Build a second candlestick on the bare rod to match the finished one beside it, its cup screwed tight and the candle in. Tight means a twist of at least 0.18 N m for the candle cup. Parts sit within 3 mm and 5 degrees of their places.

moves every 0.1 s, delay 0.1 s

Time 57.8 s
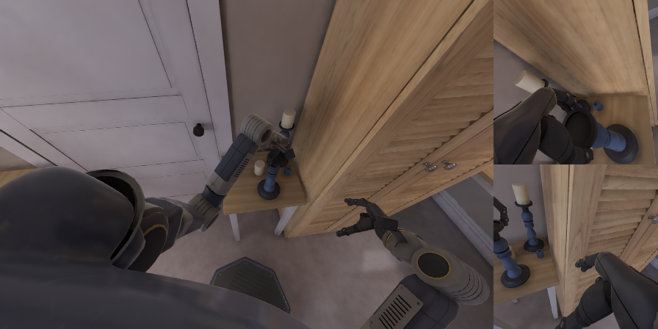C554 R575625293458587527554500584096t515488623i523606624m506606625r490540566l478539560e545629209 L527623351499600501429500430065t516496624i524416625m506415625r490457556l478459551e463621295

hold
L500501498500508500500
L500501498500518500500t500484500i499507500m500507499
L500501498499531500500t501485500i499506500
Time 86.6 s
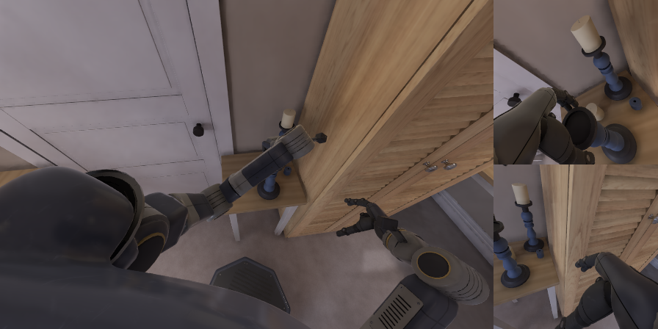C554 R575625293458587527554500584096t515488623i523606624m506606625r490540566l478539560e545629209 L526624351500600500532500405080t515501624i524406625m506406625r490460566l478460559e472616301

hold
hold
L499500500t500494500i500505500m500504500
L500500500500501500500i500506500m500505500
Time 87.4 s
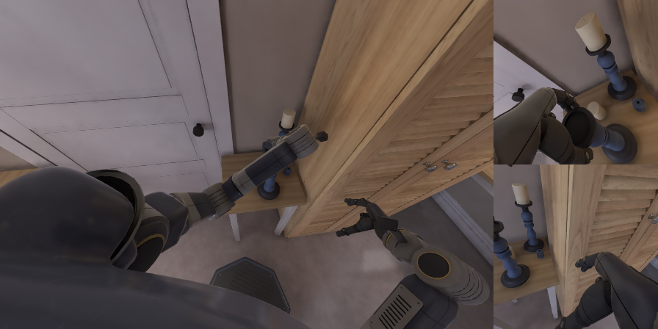C554 R575625293458587527554500584096t515488623i523606624m506606625r490540566l478539560e545629209 L526624352500600500533500406069t516495624i524412625m506411626r490460566l478460559e474615301

L499499498500512500500t499493500i499503500m500502499r500500499l500500499
L500499498500521500500t500488500i499505500m500504499r500500497l500500497
L499499499500534500500t500487500i500507500m500506500l501500497
L499499499500544499500t500487500i500508500m500507500r500500497e471509494
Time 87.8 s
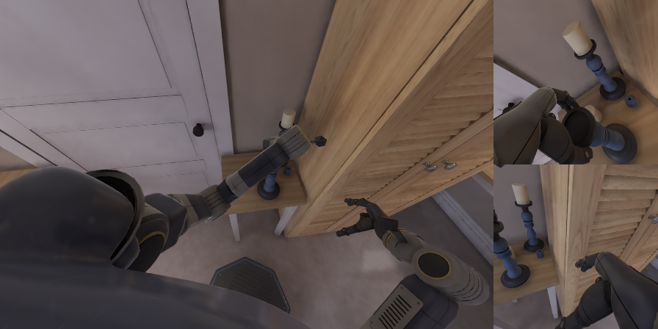C554 R575625293458587527554500584096t515488623i523606624m506606625r490540566l478539560e545629209 L526624351499600500515500401067t515494624i524412625m506411625r490460565l478460558e470617300

L499500499500547499500r500500497l501499498
L499500499500548500500l500500498
L500500499500548500500r500500497l500500498
L500500500500548499500r500500497l500500498
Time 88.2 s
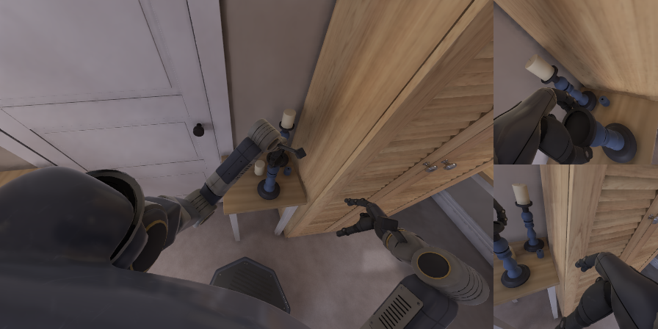C554 R575625293458587527554500584096t515488623i523606624m506606625r490540566l478539560e545629209 L526624351499600500441499419066t515494624i524413625m506412625r491460561l479460555e460620298

L500500500500549499500
L500500500500549500500r499499497l500499498
L500500500500548500500
L500500500500548500500
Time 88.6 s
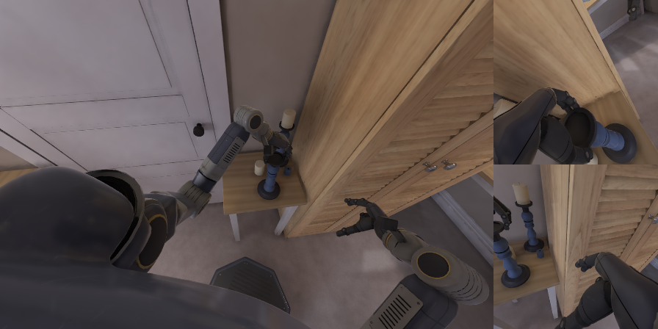C554 R575625293458587527554500584096t515488623i523606624m506606625r490540566l478539560e545629209 L527624351499600500402499479066t516495624i524414625m506413625r490459558l479459552e455617304

L500501500500548500500i499506500m500504499r500499499l500499499
L501501499499549500500
L501500499499549500500
L501500500500545500500t498486499r500499499
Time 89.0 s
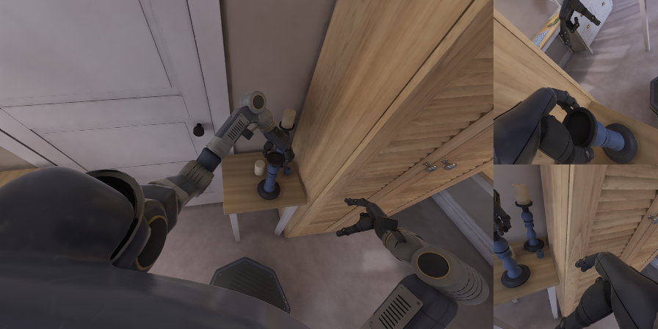C554 R575625293458587527554500584096t515488623i523606624m506606625r490540566l478539560e545629209 L526625351500600500409500541066t517495624i524414625m506413625r490459557l478458551e457606316

L501500499500528500500
hold
L500500499500502500500
hold
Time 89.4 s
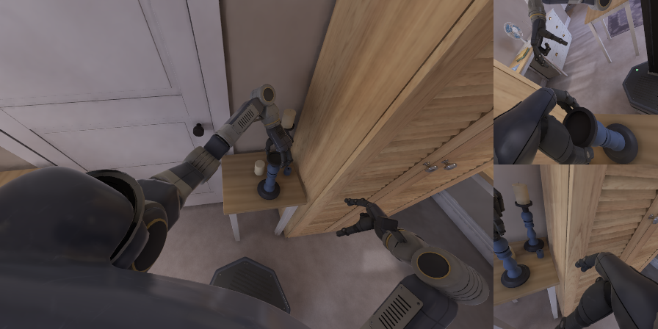C554 R575625293458587527554500584096t515488623i523606624m506606625r490540566l478539560e545629209 L526624351500600500435500576066t517494624i524414625m506413625r490458556l478458551e462598322

hold
L501500499500499501500t497490500i499505500m500503500r500499500
L501500499500498501500t499497500i500502500m500501500r500499500
L501500499500497501500t500501500i500499500m500499500r500501500
L501500499500495501500t500502500i500498500m500498500r500501500
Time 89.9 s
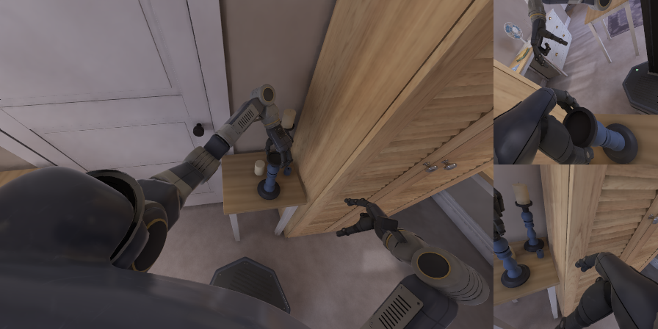C554 R575625293458587527554500584096t515488623i523606624m506606625r490540566l478539560e545629209 L526624351500600500434500575067t517495624i524413625m506413625r490457556l478458551e462598322

L500500499500487500500t500503500i500496500m500496500
L499500498500478500500t500503500i500495500m500495500
L499499498500467501500t499505500i500494500m500495500r500500503l501502502
L499498499500457500500t499503500i499496500r500501504l501503503e483525478
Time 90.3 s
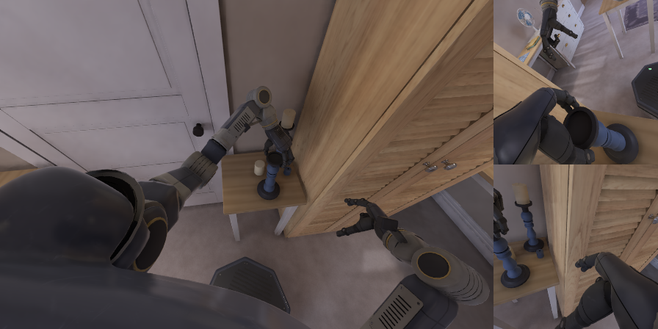C554 R575625293458587527554500584096t515488623i523606624m506606625r490540566l478539560e545629209 L526625351500600500421500561074t517499624i525409625m506409625r490458556l478458551e460602319

L499499499500453500500r500501507l500502505
L499500499500452500500t499499500
L500500499500451500500r500500504l500500502
L500499499500451500500l500500502
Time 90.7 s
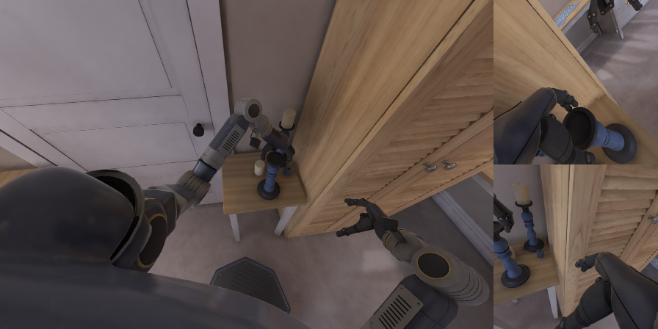C554 R575625293458587527554500584096t515488623i523606624m506606625r490540566l478539560e545629209 L526625351500600500400500498081t516502624i524406625m506406625r490459563l478461556e454613308

L500499498500452500500r500500502
L500500498500452500500l500500502
L501500499500452501500l501500502
L501500499500452501500
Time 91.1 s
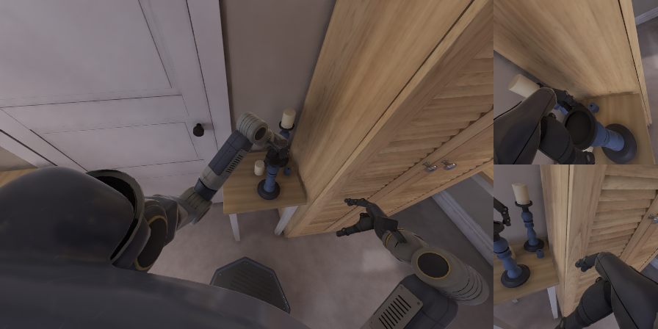C554 R575625293458587527554500584096t515488623i523606624m506606625r490540566l478539560e545629209 L526624351501600499428500431080t515501624i524405625m506406625r490459565l478461558e456620299

L500501499501452501500
L500501499500451501500
L500500499500451501500
L500499499500455501500e530485513
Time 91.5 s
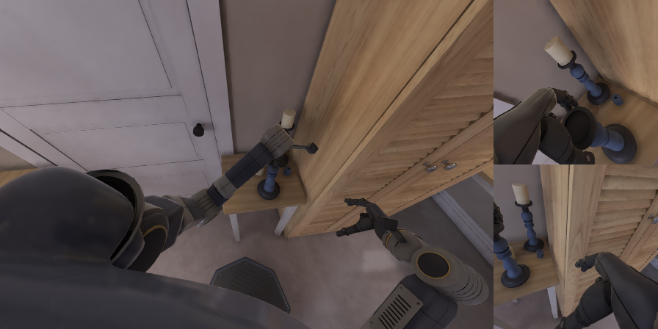C554 R575625293458587527554500584096t515488623i523606624m506606625r490540566l478539560e545629209 L526625352501600500492500400080t515501624i524405625m506406625r490459566l479461559e465619299

L500499499500472501500
L499499499500490501500
hold
L499500498
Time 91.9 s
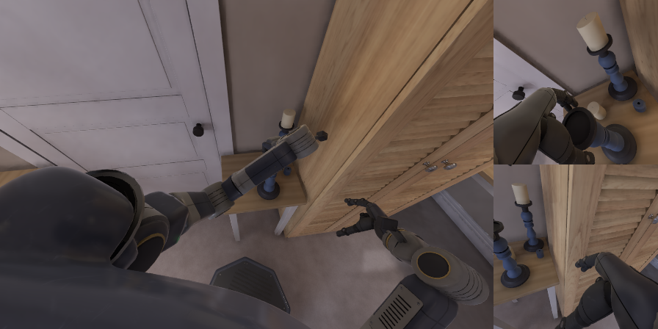C554 R575625293458587527554500584096t515488623i523606624m506606625r490540566l478539560e544629209 L526624352500600500535500406080t515501624i524405625m506406625r490459566l479461559e473615302

Lt500494500i500505500m500504500
Lt500493500i500506500m500505500
L500500499500501500500t500493500i500506500m500505500
L500499499500502500500t500494500i500506500m500505500
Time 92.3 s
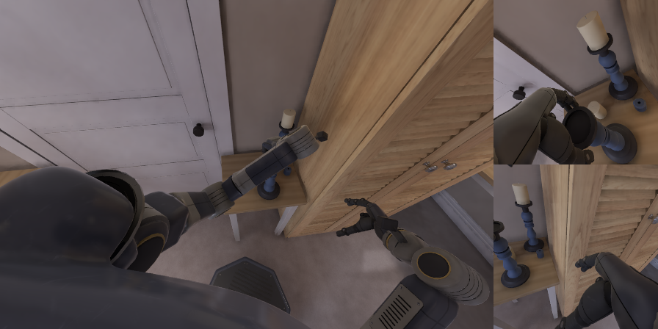C554 R575625293458587527554500584096t515488623i523606624m506606625r490540566l478539560e545629209 L526624351500600500535500406072t515497624i524410625m506409625r490459566l479461559e474615302

L500499499500502500500t500494500i500501500m501500500
L500500499500503500500t500496500i500502500m500501500
L500500499500505500500t500492501i500504501m500503500r500500499l500500499
L499499500500512500500t501488500i500507500m500507499r500500497l500500497
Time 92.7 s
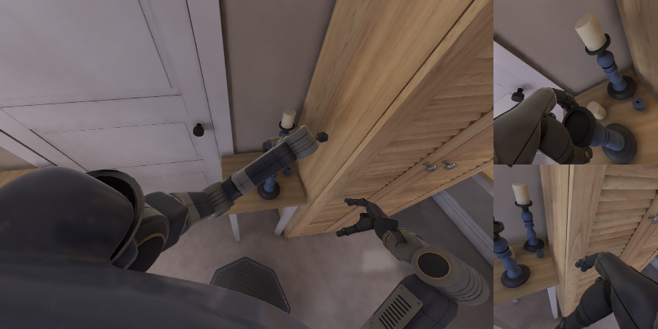C554 R575625293458587527554500584096t515488623i523606624m506606625r490540566l478539560e545629209 L526625351500600500533500406068t515493624i524411625m506410625r490459566l479461559e473615302

L499499500500521500500
L500500500500533500500m500506500r500500497l501500497
L500500500500544500500r500500497l501499498
L500500499500548499500t501487500l500500498
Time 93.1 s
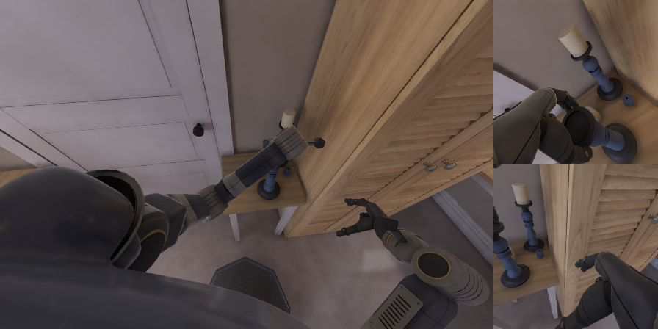C554 R575625293458587527554500584096t515488623i523606624m506606625r490540566l478539560e545629209 L526625352499600500501500400066t515493624i524413625m506412625r490459563l479461556e467618300

L500500499500548499500r499500497l500500498
L500500499500548500500
L500500499500548500500r500499497l500499498e483495511
L500500499500548500500
